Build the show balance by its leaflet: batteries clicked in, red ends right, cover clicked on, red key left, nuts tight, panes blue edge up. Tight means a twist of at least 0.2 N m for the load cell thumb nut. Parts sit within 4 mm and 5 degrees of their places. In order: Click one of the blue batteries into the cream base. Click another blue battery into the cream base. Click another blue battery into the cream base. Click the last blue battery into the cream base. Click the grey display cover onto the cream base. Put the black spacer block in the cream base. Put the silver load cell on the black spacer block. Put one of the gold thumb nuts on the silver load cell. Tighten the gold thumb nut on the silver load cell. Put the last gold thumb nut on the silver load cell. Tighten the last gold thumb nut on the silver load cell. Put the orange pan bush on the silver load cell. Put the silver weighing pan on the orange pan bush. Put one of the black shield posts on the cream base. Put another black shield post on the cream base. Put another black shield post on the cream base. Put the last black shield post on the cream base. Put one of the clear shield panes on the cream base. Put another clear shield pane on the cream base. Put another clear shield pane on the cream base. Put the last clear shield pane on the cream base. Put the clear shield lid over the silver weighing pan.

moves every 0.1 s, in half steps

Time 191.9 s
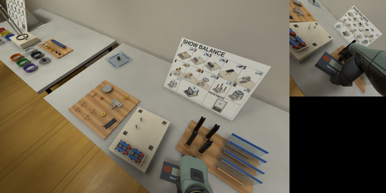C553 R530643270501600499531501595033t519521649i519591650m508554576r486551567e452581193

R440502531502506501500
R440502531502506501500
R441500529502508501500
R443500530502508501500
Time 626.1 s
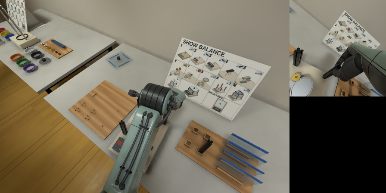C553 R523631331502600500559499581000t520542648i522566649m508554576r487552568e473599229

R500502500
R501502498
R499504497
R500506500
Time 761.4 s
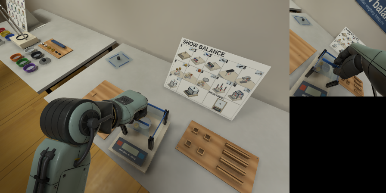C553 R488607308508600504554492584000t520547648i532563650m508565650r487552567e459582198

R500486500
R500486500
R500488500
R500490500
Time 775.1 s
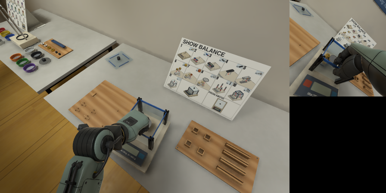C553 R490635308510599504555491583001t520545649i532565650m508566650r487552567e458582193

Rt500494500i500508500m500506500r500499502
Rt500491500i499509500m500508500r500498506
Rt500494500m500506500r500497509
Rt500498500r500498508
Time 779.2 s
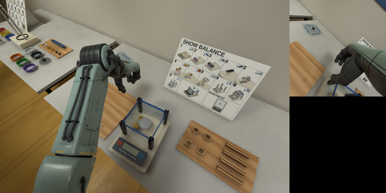C553 R479615355501600500543500590044t519524649i531588650m508588650r487548579e462572242

R495496523502498501500
R497498512
hold
hold
hold
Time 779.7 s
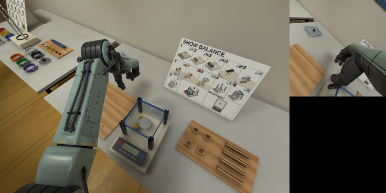C553 R479615359500600501542499591044t519524649i531588650m508588650r487548579e463570244

R501500498
R504500498
R503500499 B500500501
B500500502
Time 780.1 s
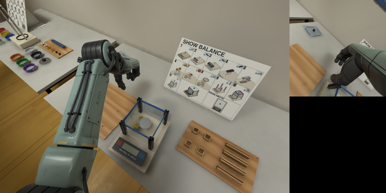C553 R479615359500600501542499591044t519524649i531588650m508588650r487548579e463570244

R503498499 B500500503
B500500504
R506500499500502500500 B500500505
R508500498 B500500505
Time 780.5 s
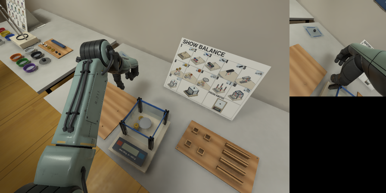C553 R478615359500600501542499591044t519524649i531588650m508588650r487548579e462570244

R511500498 B500500505
R512500496500502500500 B500500506
R512500496 B500500507
R514500497500502500500 B500500507
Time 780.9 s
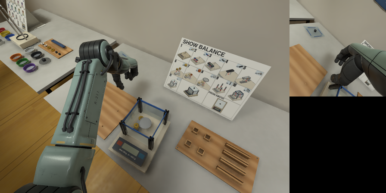C553 R477615359500600501541499591044t519524649i531588650m508588650r487548579e462571244

R517500496500504500500 B500500507
R518500497 B500500508
R517500496500502500500 B500500509
R518500495500504500500 B500500510
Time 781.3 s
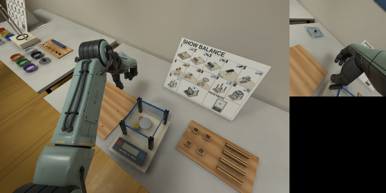C553 R476615359500600501541499591044t519524649i531588650m508588650r487548579e462571245

R522500495 B500500511
R524500496498504499500 B500500511
R525500495498504499500 B500500511
R528500494500504500500 B500500512
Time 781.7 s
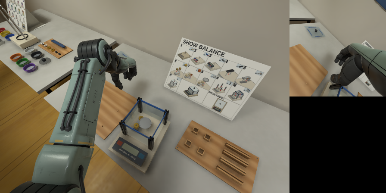C553 R476615359500600500540500591044t519524649i531588650m508588650r487548579e461571245

R528500494500504500500 B500500513
R528500494500506500500 B500500513
R529500495500506500500 B500500514
R532500494500504500500 B500500514
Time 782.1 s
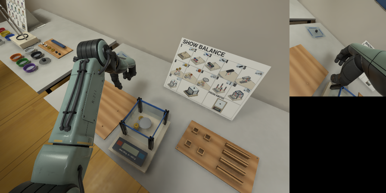C553 R475615359500600500540500592044t519524649i531588650m508588650r487548579e460571245

R533500493500506500500 B500500515
R536500492500506500500 B500500515
R536498492501506498500 B500500516
R536498492501506498500 B500500516
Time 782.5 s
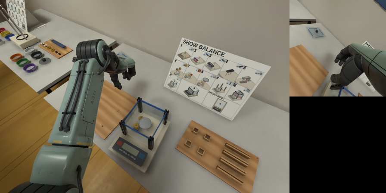C553 R474615359500600501540499592044t519524649i531588650m508588650r487548579e460571245

R538500493500506500500 B500500517
R539500494500506500500 B500500517
R540500493500506500500 B500500518
R541500491500508500500 B500500518
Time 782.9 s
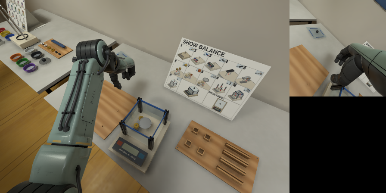C553 R474615360500600501539500592044t519524649i531588650m508588650r487548579e459572245

R541498491500508500500 B500500519
R544498490500508500500 B500500519
R544500490498508499500 B500500520
R546502491498508499500 B500500520
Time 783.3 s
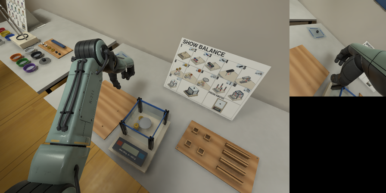C553 R473615360500600500539500592044t519524649i531588650m508588650r487548579e458572245

R546500491501508498500 B500500520
R549500491501508498500 B500500521
R550500489500508500500 B500500521
R550500489500508500500 B500500521
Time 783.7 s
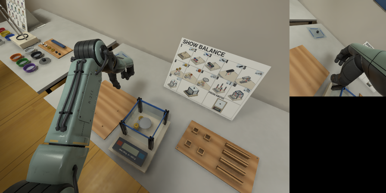C553 R473615360500600501539499592044t519524649i531588650m508588650r487548579e457572245

R551500490500508500500 B500500522
R551500490500508500500 B500500523
R551500490500508500500 B500500522
R551500490498508499500 B500500522
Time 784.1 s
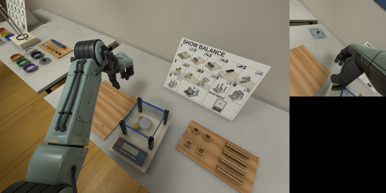C553 R473615360500600500539500592044t519524649i531588650m508588650r487548579e457572246

R554498490499510497500 B500500523
R556500491501510498500 B500500524
R554500490500510500500 B500500524
R555500488500510500500 B500500523
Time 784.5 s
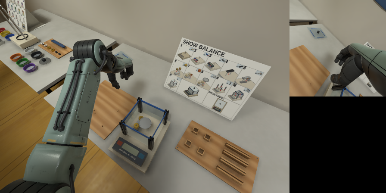C553 R472615360500600500539500592044t519524649i531588650m508588650r487548579e455573246

R557500489500510500500 B500500524
R560500488500508500500 B500500524
R559498490500508500500 B500500524
R557500489498510499500 B500500524
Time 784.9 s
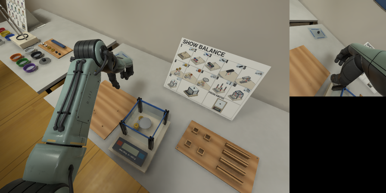C553 R472615360499600500538500592044t519524649i531588650m508588650r487548579e455573246

R557500489499510497500 B500500525
R558500487501510498500 B500500525
R558500487500510500500 B500500525
R560500488500510500500 B500500525
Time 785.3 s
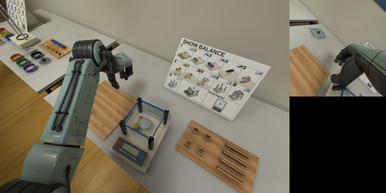C553 R472615360500600500538500592044t519524649i531588650m508588650r487548579e453573246

R561500489500510500500 B500500525
R561500489500510500500 B500500525
R560500488501510498500 B500500525
R560500488499510497500 B500500525
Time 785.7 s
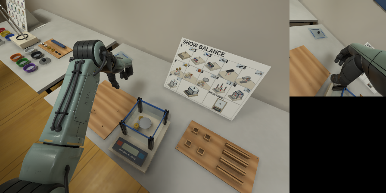C553 R472615360500600501538499592044t519524649i531588650m508588650r487548579e452573246

R560500488498510499500 B500500525
R560498488500510500500 B500500525
R560500488500510500500 B500500525
R560500488500510500500 B500500525
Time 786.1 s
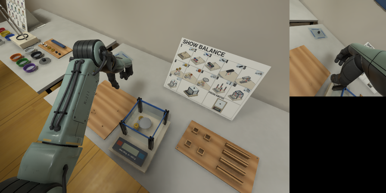C553 R472615360500600500538500592044t519524649i531588650m508588650r487548579e451573246

R561500489501510498500 B500500525
R561500489501510498500 B500500525
R560500488498510499500 B500500525
R560500488498512499500 B500500525
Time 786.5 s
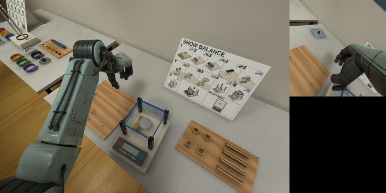C553 R472615360500600500538500592044t519524649i531588650m508588650r487548579e450573247

R560500488500510500500 B500500524
R560500488500510500500 B500500524
R560498488501510498500 B500500524
R557498489501510498500 B500500524
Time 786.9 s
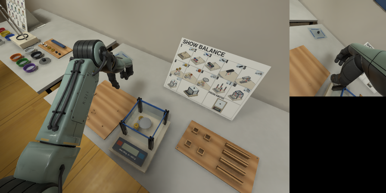C553 R472615360500600501538499592044t519524649i531588650m508588650r487548579e449573247

R557500489498510499500 B500500524
R557500489498510499500 B500500524
R559500490500510500500 B500500524
R557500489500510500500 B500500523
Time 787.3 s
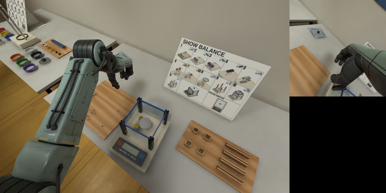C553 R472615360500600500539500592044t519524649i531588650m508588650r487548579e449573247

R557500489501508498500 B500500523
R557500489501508498500 B500500522
R555500488500510500500 B500500522
R554500490500510500500 B500500522
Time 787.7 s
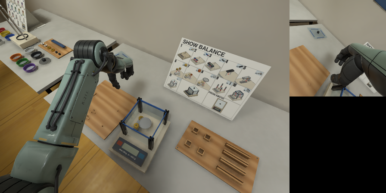C553 R472615360500600501539499592044t519524649i531588650m508588650r487548579e448573247

R552500488498510499500 B500500522
R551500490498508499500 B500500521
R551500490500508500500 B500500521
R551500490501508498500 B500500521
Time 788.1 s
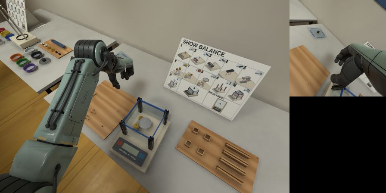C553 R473615360500600500539500592044t519524649i531588650m508588650r487548579e447572247

R550500489501508498500 B500500520
R550500489500510500500 B500500520
R550500489500510500500 B500500519
R549500491498508499500 B500500519
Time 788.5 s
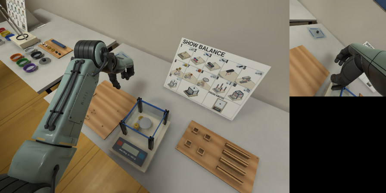C553 R473615359500600501539500592044t519524649i531588650m508588650r487548579e446572247

R546500491498506499500 B500500519
R545498493500508500500 B500500518
R546500491501508498500 B500500517
R544500490501508498500 B500500517
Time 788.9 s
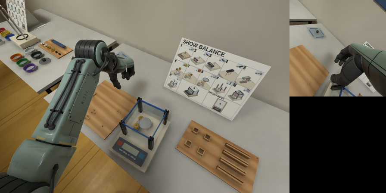C553 R474615359500600500539499592044t519524649i531588650m508588650r487548579e446572247

R541500491500508500500 B500500517
R540498493500506500500 B500500516
R540500493500506500500 B500500516
R538500493500506500500 B500500515
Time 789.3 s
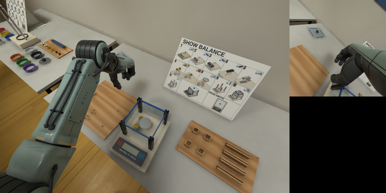C553 R474615359500600500540500592044t519524649i531588650m508588650r487548579e446572247

R538498493500506500500 B500500514
R538498493501506498500 B500500514
R536500492501506498500 B500500514
R533500493500506500500 B500500513
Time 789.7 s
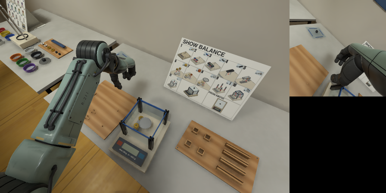C553 R475615359500600501540499592044t519524649i531588650m508588650r487548579e445571247

R530500493498506499500 B500500512
R532500494498506499500 B500500512
R530500493500504500500 B500500511
R528500494500504500500 B500500510
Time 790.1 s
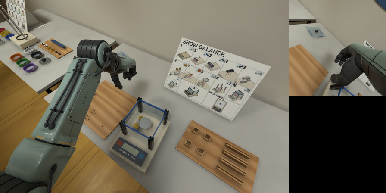C553 R475615359500600500540500592044t519524649i531588650m508588650r487548579e445571248

R526500493500504500500 B500500510
R525500495500504500500 B500500510
R524500496500504500500 B500500509
R524500496500504500500 B500500508
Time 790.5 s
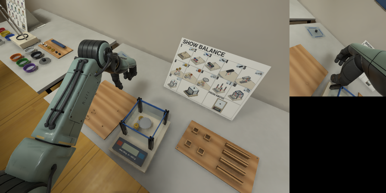C553 R476615359500600500540500592044t519524649i531588650m508588650r487548579e445571248

R522500495500504500500 B500500507
R519500496501504498500 B500500507
R517500496501504498500 B500500506
R515500495 B500500506
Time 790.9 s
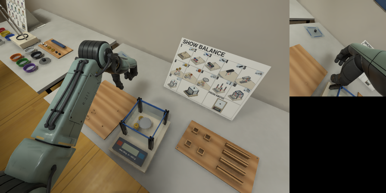C553 R477615359500600501541499591044t519524649i531588650m508588650r487548579e445571247

R515500495500502500500 B500500505
R514498497 B500500504
R513500499500502500500 B500500503
R510500499 B500500503
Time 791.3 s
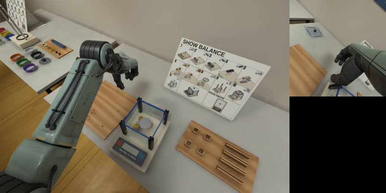C553 R478615359500600501541499591044t519524649i531588650m508588650r487548579e445571247

R508500498500502500500 B500500503
R507498497
R507500497
R506500499500502500500
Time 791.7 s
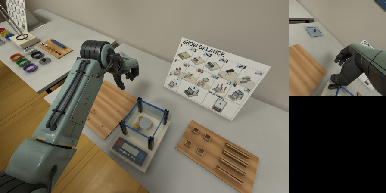C553 R478615359500600501542499591044t519524649i531588650m508588650r487548579e445571247

R506500499
R504500498 B501500500
R502500497
R500500496 B502500500
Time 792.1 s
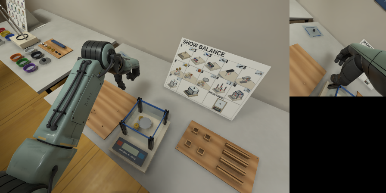C553 R479615358500600501542499591044t519524649i531588650m508588650r487548579e445571247

R502500494 B503500500
R503500495 B504500500
R503500495 B504500500
R504500493 B504500500
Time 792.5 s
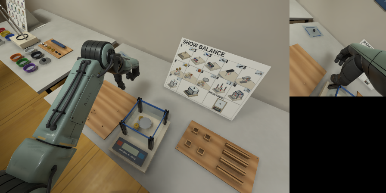C553 R479615358500600501542499591044t519524649i531588650m508588650r487548579e445571248

R505500492 B505500500
R506500490 B506500500
R506500490 B506500500
R506500490 B506500500
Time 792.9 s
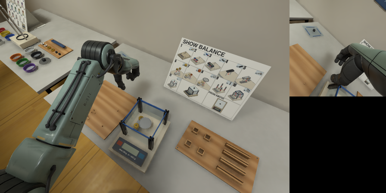C553 R479615358500600501542499591044t519524649i531588650m508588650r487548579e444572248

R508498488 B507500500
R509500487 B508500500
R507500485 B508500500
R507500485 B509500500
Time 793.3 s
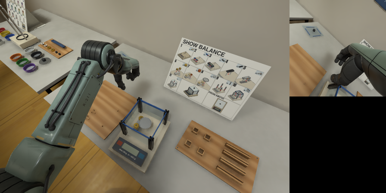C553 R479615358500600501542499591044t519524649i531588650m508588650r487548579e442573249

R510500485 B509500500
R511500483 B510500500
R512500481 B510500500
R512500481 B511500500
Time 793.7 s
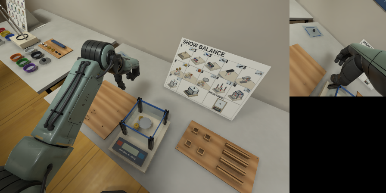C553 R479615358500600501542499591044t519524649i531588650m508588650r487548579e440574250

R510500480 B511500500
R512500481 B511500500
R513500480 B512500500
R513500480 B513500500
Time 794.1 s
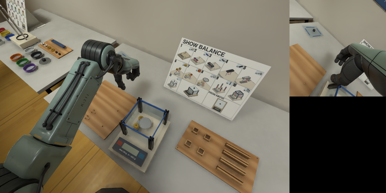C553 R479615358500600501542499591044t519524649i531588650m508588650r487548579e437575251

R513500480 B513500501
R514500478 B513500501
R513500475 B513500500
R513500475 B514500500
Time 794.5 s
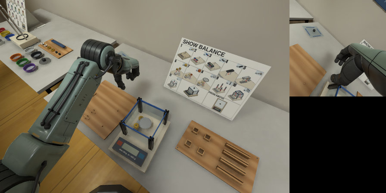C553 R479615358500600501542499591044t519524649i531588650m508588650r487548579e434576253

R516502475 B514500500
R515500476 B515500500
R515500476 B515500500
R516500475 B515500500
